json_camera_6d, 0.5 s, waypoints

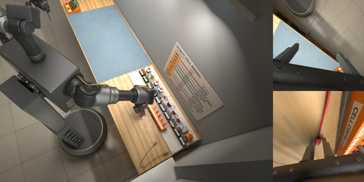R 56 207 1410, 26 73 63, 89 -44 14, 23. L -640 -533 1136, -11 44 89, -80 -57 18, 110. Base. Camera 1360, 11 -44 -89
{"right": {"position": [0.056, 0.207, 1.410], "rotation": [-0.380, -0.524, 0.762, 0.886, -0.441, 0.139], "gripper": 0.023}, "left": {"position": [-0.640, -0.533, 1.136], "rotation": [-0.584, 0.695, -0.419, -0.804, -0.568, 0.179], "gripper": 0.110}, "base": [0.000, 0.000, 0.000]}

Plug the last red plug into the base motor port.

{"right": {"position": [0.056, 0.207, 1.413], "rotation": [-0.388, -0.323, 0.863, 0.882, -0.401, 0.247], "gripper": 0.023}, "left": {"position": [-0.640, -0.533, 1.135], "rotation": [-0.584, 0.695, -0.419, -0.804, -0.567, 0.179], "gripper": 0.110}, "base": [0.000, 0.000, 0.000]}
